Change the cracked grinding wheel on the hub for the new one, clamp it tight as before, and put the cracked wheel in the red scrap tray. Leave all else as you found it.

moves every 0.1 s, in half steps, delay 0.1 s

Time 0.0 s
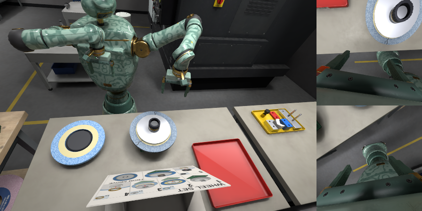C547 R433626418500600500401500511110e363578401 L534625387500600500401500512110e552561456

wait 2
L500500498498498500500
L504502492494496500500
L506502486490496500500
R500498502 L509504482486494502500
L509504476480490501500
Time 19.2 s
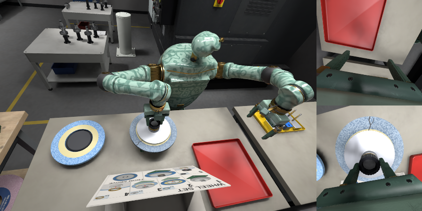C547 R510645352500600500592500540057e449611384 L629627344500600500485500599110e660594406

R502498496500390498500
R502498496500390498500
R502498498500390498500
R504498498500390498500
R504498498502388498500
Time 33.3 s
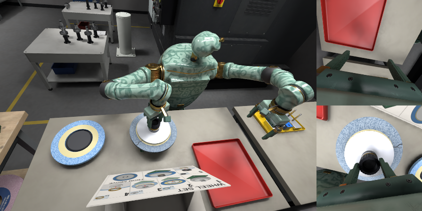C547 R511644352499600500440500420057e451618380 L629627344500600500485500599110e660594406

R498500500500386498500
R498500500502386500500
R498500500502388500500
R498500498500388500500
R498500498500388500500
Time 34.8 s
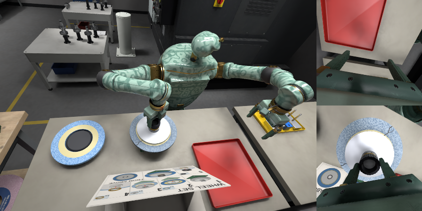C547 R510644352499600500553500585057e449608385 L629627344500600500485500599110e660594406

R504500496500386498500
R504500498502388498500
R504500498502388498500
R504500498502386498500
R504500500502386498500
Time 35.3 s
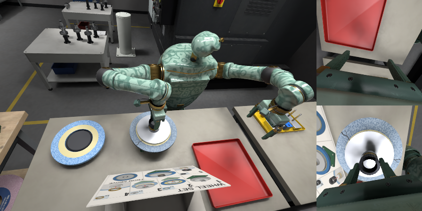C547 R510644352499600499451500587057e449605387 L629627344500600500485500599110e660594406

R504500500502388498500
R504500500502388500500
R504500500502404500500
R502500502502432500500
R502500502502452500500
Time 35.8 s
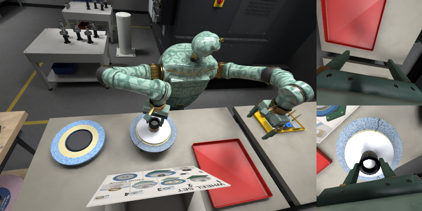C547 R510644352500600500400500509057e449604387 L629627344500600500485500599110e660594406

R502500502500458500500
R502500502500456500500e506476508
R502500502500464500500e505460518
hold
R500500502
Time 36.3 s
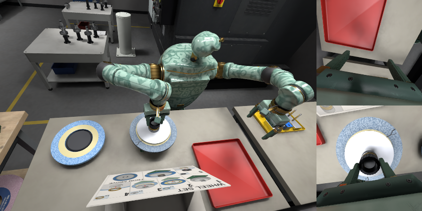C547 R510644352500600500404500472057e450598390 L629627344500600500485500599110e660594406

R500500502500500500500
hold
hold
R500500502500500500513
hold
hold
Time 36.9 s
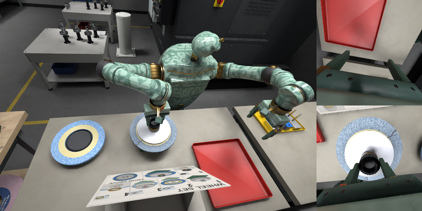C547 R510644352500600500404500471070e450598390 L629627344500600500485500599110e660594406

R500498500
R500498500500522500500
R500498500500566500500
R500500502500600500500e500500500
R500500502500612500500
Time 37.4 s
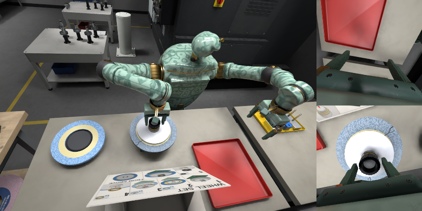C547 R510644351500600500400500504070e450599390 L629627344500600500485500599110e660594406

R500498502500614502500
R500498502500614502500
R500500500498612500500
R500500500498612500500
R500500502500612500500
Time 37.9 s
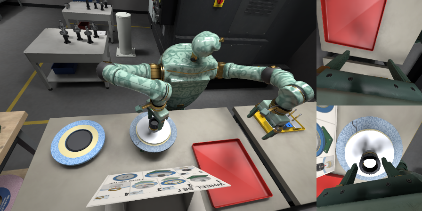C547 R510644352500600500456500590070e450601389 L629627344500600500485500599110e660594406

R500498502500614500500e498504500
R500498502498614500500
R500500502498612502500
R500500502500612500500
R500498500500612500500
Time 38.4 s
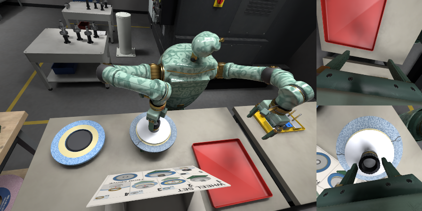C547 R510644352500600500558500582070e449603388 L629627344500600500485500599110e660594406

R500500500500614500500
R500500502500614502500e498502500
R500500502500612502500
R500498502498612500500
R500498500498612500500
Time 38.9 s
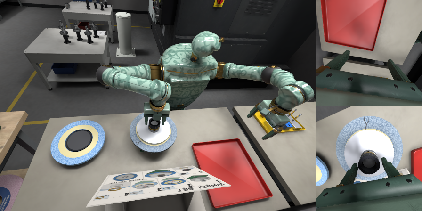C547 R511644352500600500599500488070e449605387 L629627344500600500485500599110e660594406

R500498500500614500500
R500500502500614502500
R500500502500612502500
R500498502500612500500e498504500
R500498502500614500500
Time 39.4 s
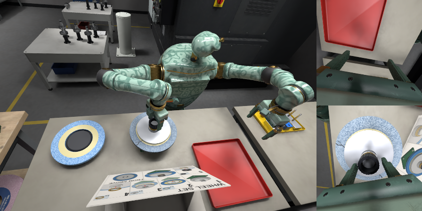C547 R510644352500600500537500407070e449607386 L629627344500600500485500599110e660594406

R500498502500612500500
R500500500500612500500
R500500500500614500500
R500500502500614502500
R500500502500598502500
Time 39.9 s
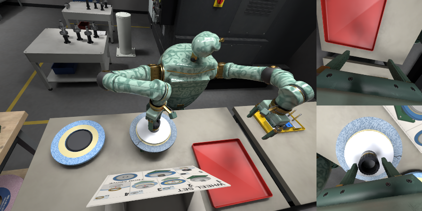C547 R510644351500600500435500424070e450610384 L629627344500600500485500599110e660594406

R500500502500570500500
R500498502500550500500e507540482 Le500500500
R500498502500542500500e513564470
R502502500500542500500
R502502500500538500460
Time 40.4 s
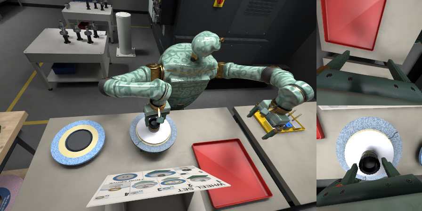C547 R510644352500600500404500473070e452621379 L629627344500600500485500599110e660594406

R502498502500522500460
R502498504500506500460
R502498504500500500490
R502498504500488500490
R500498504500446500490e494484508
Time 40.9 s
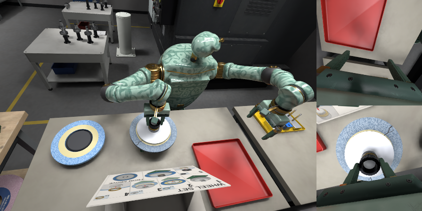C547 R510644351500600500401500487057e453623378 L629627343500600500485500599110e660594406

R500498504500406500500
R500498504500388500500
R500498504500384500500
R498498502500384500500
R498498502502384500500
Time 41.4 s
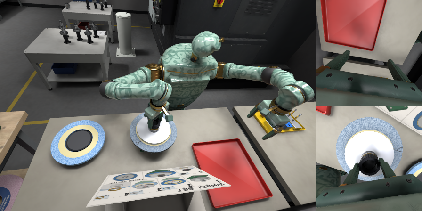C547 R511644352500600500448500414057e451618380 L629627344500600501485500599110e660594406

R498498500502384500500
R496498500502384500500
R496498498502386500500
R496498498502386500500
R496498496502384500500
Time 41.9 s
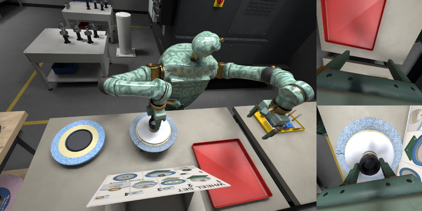C547 R511644352500600499550499414057e450614383 L629627344500600500485500599110e660594406

R496498496500384500500
R498498494500384500500
R498498494500384500500
R500498494498384500500
R500498494498386500500
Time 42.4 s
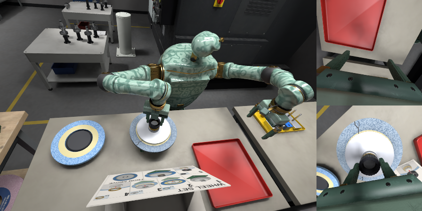C547 R510643353500600501600500503057e449610384 L629627344500600500485500599110e660594406

R502498494498384498500
R502498494498384498500
R504498494500384498500
R504498494500384498500
R506498496500384496500
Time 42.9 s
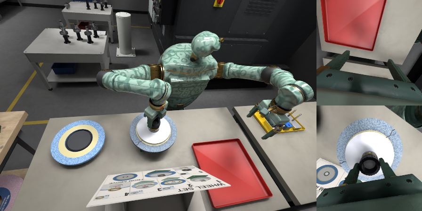C547 R510643352499600500545500589057e449607385 L629627344500600500485500599110e660594406

R506498496502384496500
R506498498502384498500
R506498498502384498500
R506498500502384498500
R506498500504384498500
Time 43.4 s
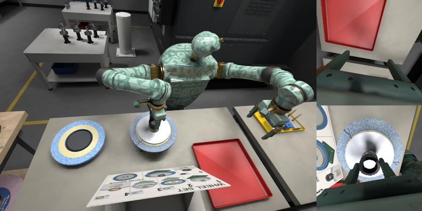C547 R510643352499600499443501582057e449605387 L629627344500600500485500599110e660594406

R506498502504384500500e506480504
R504498502502392500500
R504498502502420500500
R504498504502448500500
R502498504502460500500
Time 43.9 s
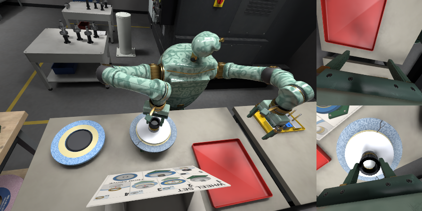C547 R510643351500600499400500506057e450603388 L629627344500600500485500599110e660594406

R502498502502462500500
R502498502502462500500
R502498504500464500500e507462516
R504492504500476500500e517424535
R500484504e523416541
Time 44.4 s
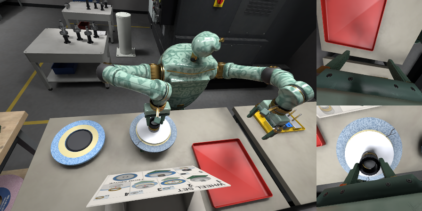C547 R511643351500600500404500473057e451594391 L629627343500600501485499599110e660594406

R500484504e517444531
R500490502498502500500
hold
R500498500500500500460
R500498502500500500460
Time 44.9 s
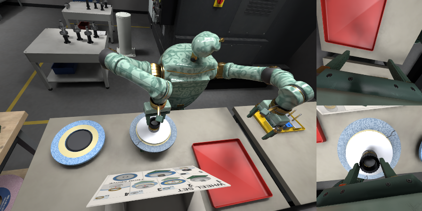C547 R511641352500600500404500472059e453587395 L629627343500600501485499599110e660594406

R500498502500500500513
hold
hold
hold
hold
R500504502
